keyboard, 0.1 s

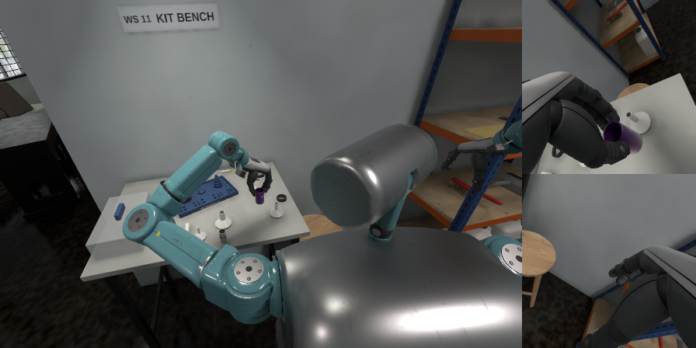R 570 393 574, 0 100 0, -7 0 100, 96, tips 15 -12 123, 21 106 124, 4 106 125. L -23 469 640, 0 100 0, -81 0 -59, 26, tips 15 -25 124, 21 -65 125, 4 -66 125. Base. Camera 616, -2 53 85, 100 4 0

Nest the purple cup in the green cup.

L> a19 r1 w7 q4 x15
